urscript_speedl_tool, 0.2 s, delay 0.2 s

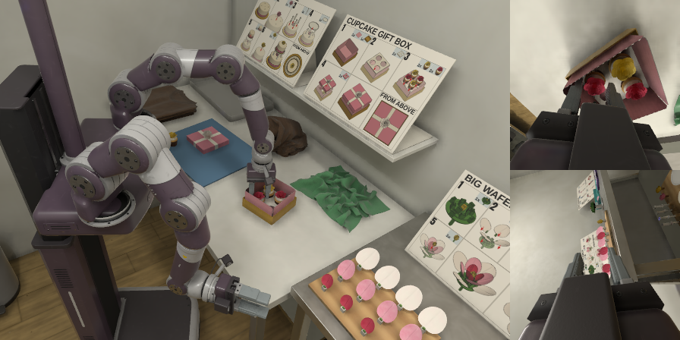R 66 863 543, 95 0 -32, 0 100 0, 47. L 62 922 1019, 0 100 0, 100 0 7, 45. Base. Camera 983, 3 62 78, 100 -5 0

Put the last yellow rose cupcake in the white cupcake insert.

speedl(in_tool([0.002, 0.000, -0.001, 0.00, 0.00, 0.00]), a=5) # right
rq_move(126) # right
speedl(in_tool([0.073, -0.066, -0.153, 0.00, 0.00, 0.00]), a=5) # left
rq_move(134) # left
set_base([0.000, 0.000, 0.00])
